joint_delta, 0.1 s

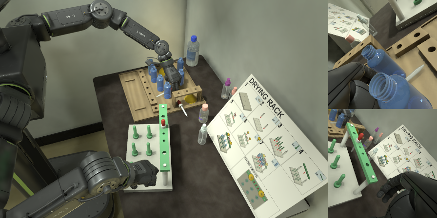R joints 127 105 -111 117 94 -71 -9, 397 -431 210, 0 0 -100, 93 37 0, 33, tips 13 17 105, 20 62 105, 5 62 105, -9 34 55, -18 33 50. L joints 91 21 -127 58 -29 37 114, 625 93 20, 0 0 -100, -35 94 0, 17, tips 13 -24 105, 20 -55 105, 5 -54 105, -8 -34 56, -18 -33 50. Torso joints 639. Base. Camera 383 -762 875, 15 65 -75, 97 -24 -1

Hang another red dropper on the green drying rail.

R500500500500500500500499t500500500r500500500l500500500 L499500501499500500499483t500495500i500504500m500505500r500501500l500500501 B500500500
